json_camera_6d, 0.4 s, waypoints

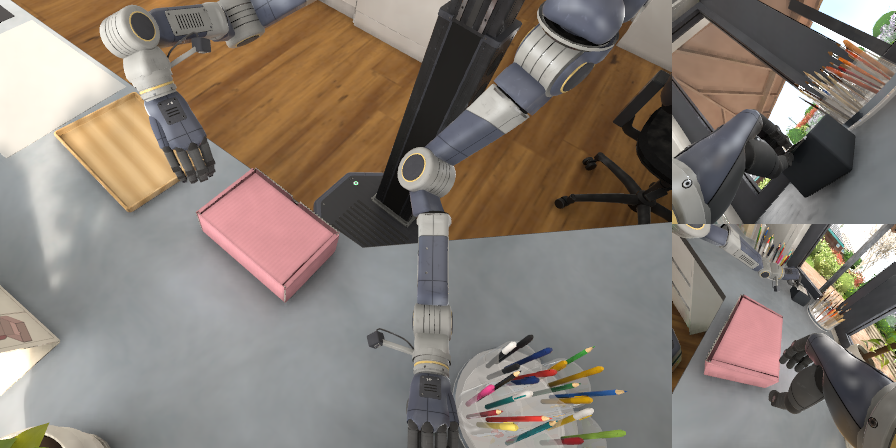R -262 -118 775, -5 56 83, 58 69 -43, 45, tips 15 17 125, 21 77 126, 4 77 126, -13 77 122, -28 79 109. L 128 381 636, -7 100 -4, 20 5 98, 0, tips 15 -39 123, 21 -54 126, 4 -51 124, -12 -48 122, -28 -49 109. Base. Camera 1554, 11 -51 -86
{"right": {"position": [-0.262, -0.118, 0.775], "rotation": [0.811, -0.458, 0.364, 0.583, 0.690, -0.429], "gripper": 0.045, "thumb": [0.015, 0.017, 0.125], "index": [0.021, 0.077, 0.126], "middle": [0.004, 0.077, 0.126], "ring": [-0.013, 0.077, 0.122], "little": [-0.028, 0.079, 0.109]}, "left": {"position": [0.128, 0.381, 0.636], "rotation": [-0.978, -0.058, 0.202, 0.199, 0.049, 0.979], "gripper": 0.000, "thumb": [0.015, -0.039, 0.123], "index": [0.021, -0.054, 0.126], "middle": [0.004, -0.051, 0.124], "ring": [-0.012, -0.048, 0.122], "little": [-0.028, -0.049, 0.109]}, "base": [0.000, 0.000, 0.000]}

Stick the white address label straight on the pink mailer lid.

{"right": {"position": [-0.262, -0.118, 0.775], "rotation": [0.811, -0.458, 0.365, 0.583, 0.690, -0.429], "gripper": 0.045, "thumb": [0.015, 0.017, 0.125], "index": [0.021, 0.077, 0.125], "middle": [0.004, 0.077, 0.126], "ring": [-0.013, 0.077, 0.122], "little": [-0.028, 0.079, 0.109]}, "left": {"position": [0.127, 0.380, 0.632], "rotation": [-0.977, -0.058, 0.203, 0.200, 0.046, 0.979], "gripper": 0.000, "thumb": [0.016, -0.045, 0.121], "index": [0.020, -0.044, 0.123], "middle": [0.004, -0.050, 0.124], "ring": [-0.012, -0.047, 0.122], "little": [-0.027, -0.049, 0.109]}, "base": [0.000, 0.000, 0.000]}
